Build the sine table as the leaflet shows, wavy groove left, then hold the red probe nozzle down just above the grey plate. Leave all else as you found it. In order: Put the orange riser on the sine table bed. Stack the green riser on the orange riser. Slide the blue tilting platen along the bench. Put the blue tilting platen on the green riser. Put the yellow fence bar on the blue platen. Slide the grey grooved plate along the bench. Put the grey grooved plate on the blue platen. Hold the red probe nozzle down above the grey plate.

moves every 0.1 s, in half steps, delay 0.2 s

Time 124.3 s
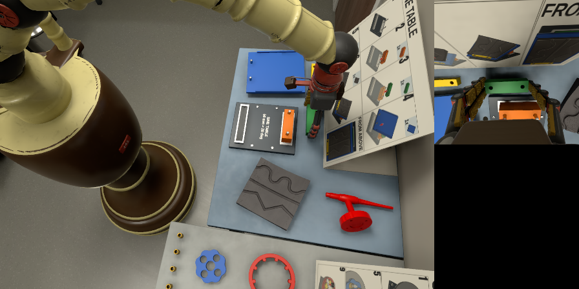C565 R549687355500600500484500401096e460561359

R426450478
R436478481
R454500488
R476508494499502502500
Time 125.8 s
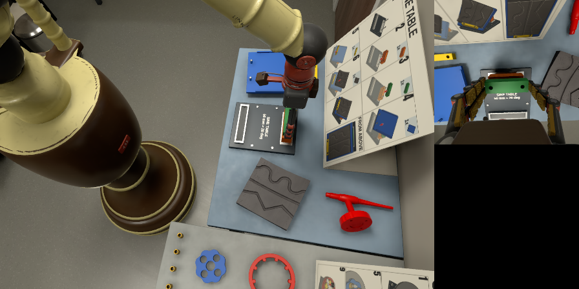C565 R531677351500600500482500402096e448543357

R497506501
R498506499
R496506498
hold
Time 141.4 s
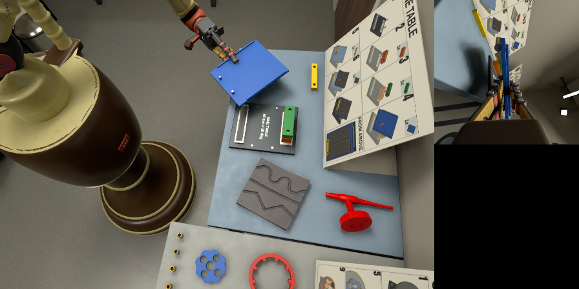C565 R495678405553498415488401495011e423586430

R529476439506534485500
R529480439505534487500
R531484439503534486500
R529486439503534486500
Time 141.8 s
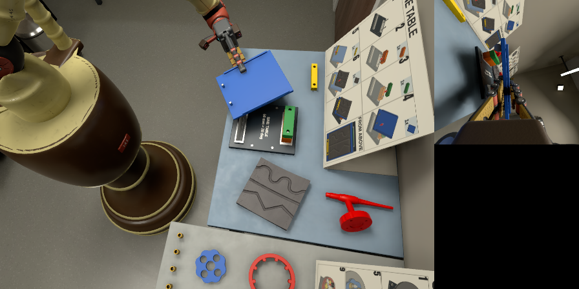C565 R501675393530499404479402494011e433587423

R529488439505534487500
R529490439504532488500
R528494440501530489500
R525508452500526491500
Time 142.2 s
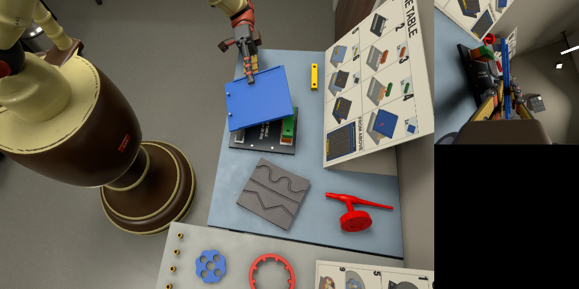C565 R508673381504502400469405496011e443592415

R522518466500522491500
R511514483500512496500
hold
hold
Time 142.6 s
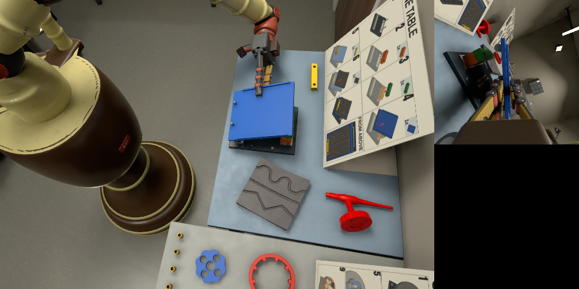C565 R513677372485505401463407500011e452600407

hold
hold
R500502500496502500500
R498510499495502502500
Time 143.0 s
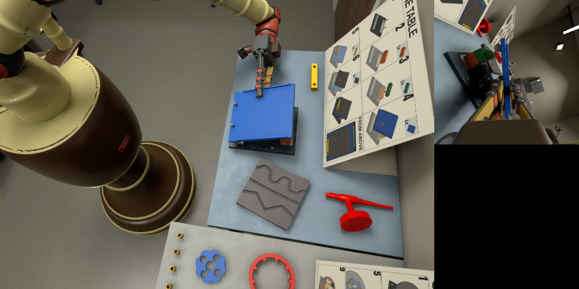C565 R513677372486506401463407500011e452601407

R496514498
R498510499
R496506500497500501500
R496506500496502503500
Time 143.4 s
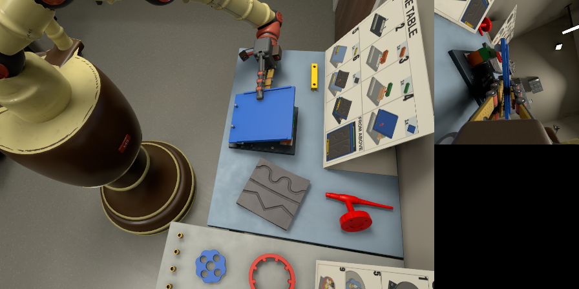C565 R513680372485505401464407501011e453604407

R496502495
R497500492
R497496489
R496496491500500500527
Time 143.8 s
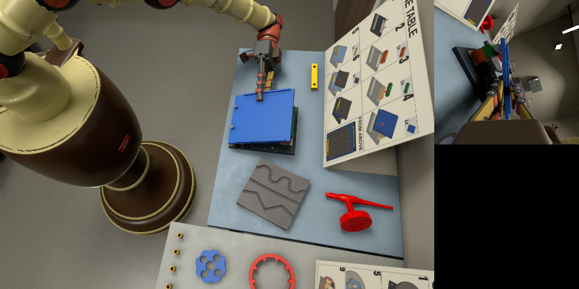C565 R513682372484504401466406502011e454607407

hold
hold
hold
R495496497498500499500
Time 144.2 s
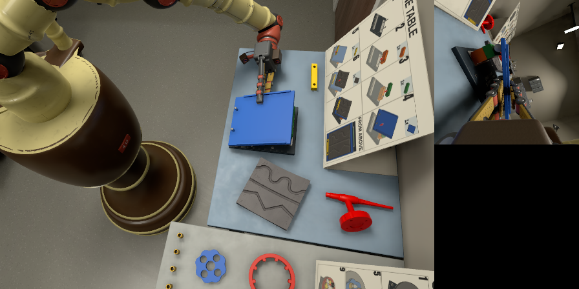C565 R513682371484506401466406500013e454606406

hold
hold
hold
R498498499
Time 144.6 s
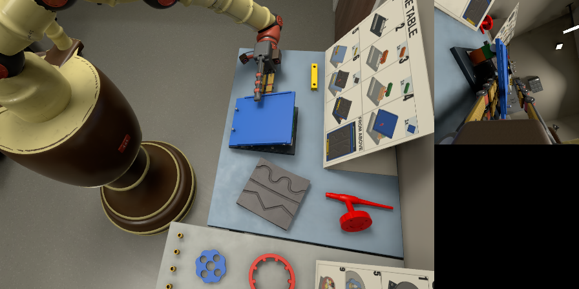C565 R513682371484505401465406501039e454606406

hold
hold
hold
hold
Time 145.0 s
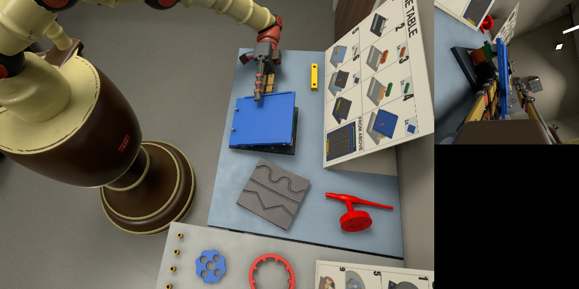C565 R513682371484505401465406501039e454607406

hold
hold
R496496498
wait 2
R500496522
R505496547500500500540
R511496566504498500540
R516494565511498501540
R525486544522496500540
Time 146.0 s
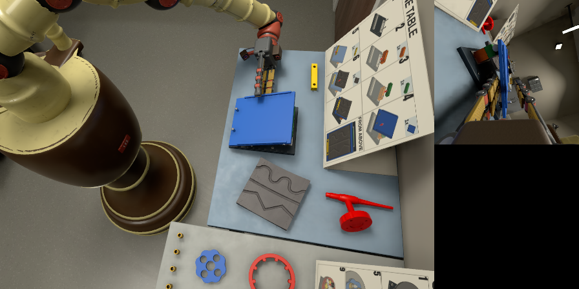C565 R514682377484505401465406501039e454609408

R531480523534494499540
R538474508538492499540
R538476508540492500540
R537480510542492501540
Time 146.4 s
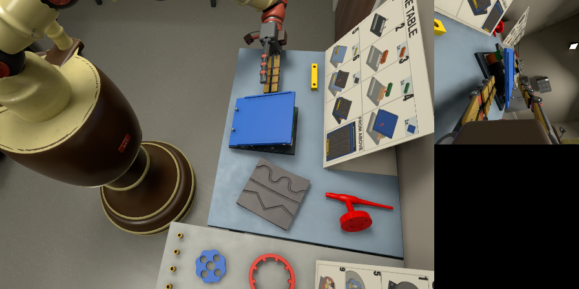C565 R520680385487521403466407484062e453605412

R538480513543492500533
R537484510543492500500
R539486511540492500500
R539488511542492501500
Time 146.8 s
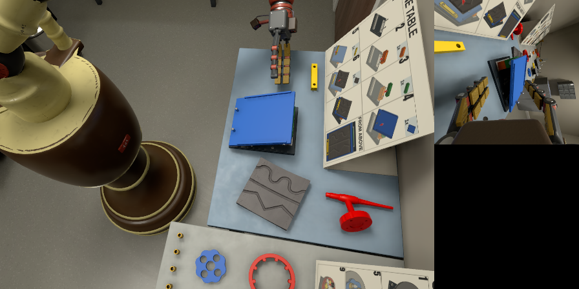C565 R528677387492547412468415458092e453590409

R538490513542492501500
R539492511543494500500
R538496513541494499500
R538498513541492499500
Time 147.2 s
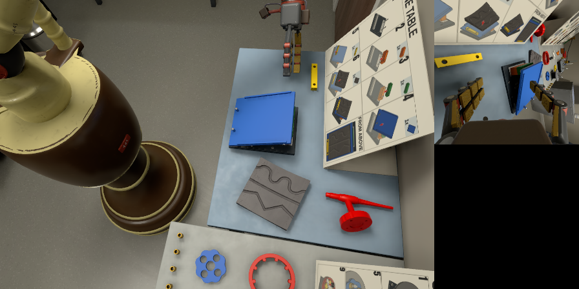C565 R536676390496570428472430434108e453580403

R537502515540492500500
R538504513542492501500
R538510513542492501500
R539512511543492500500
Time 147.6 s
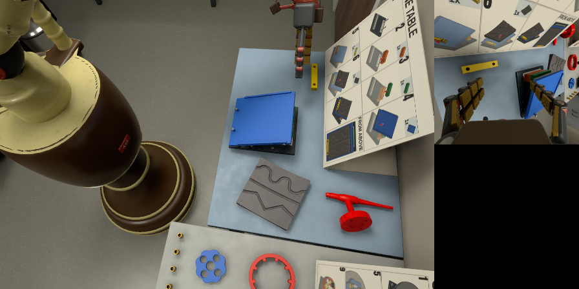C565 R545676393498586450476451416108e454574396

R537516512543492500500
R535522511541494499500
R529528510540494500500
R519534507536494500500
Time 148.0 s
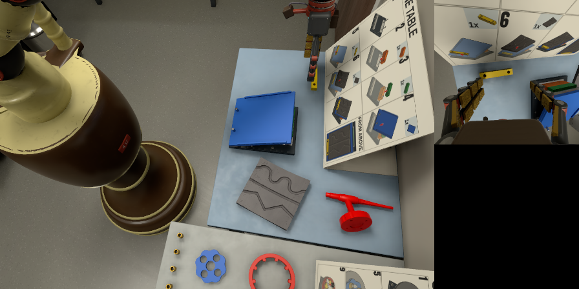C565 R553680396500597476481477405108e457573388

R509536505530494499500
R498526499518496500500
hold
hold
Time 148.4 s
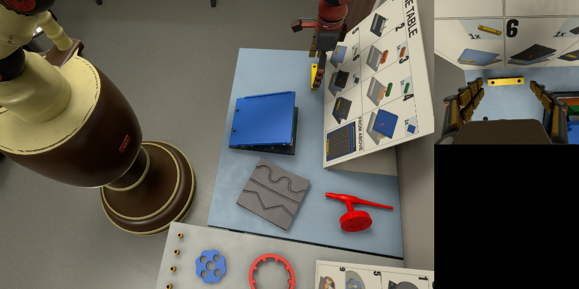C565 R557686397500600496484497401108e460577381

hold
hold
hold
hold
R496498500
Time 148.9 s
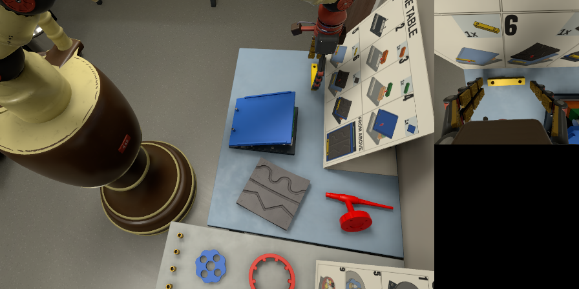C565 R557688397500600500485500401108e461578380

hold
hold
hold
R496506498
R498518499
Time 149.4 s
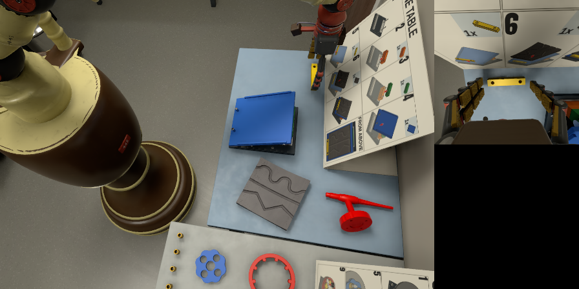C565 R557688397500600500485500401108e461578380

R499526497
R501520498501500498500
R498510499
R496500500
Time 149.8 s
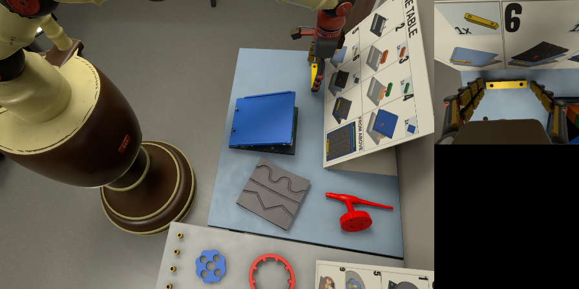C565 R558692397500600500485500401108e461581380

hold
R496494498500500500477
Re502530501
hold
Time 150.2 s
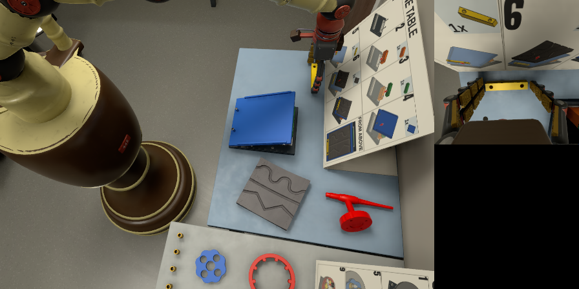C565 R557693397501600500485500401108e462581380

hold
hold
hold
hold
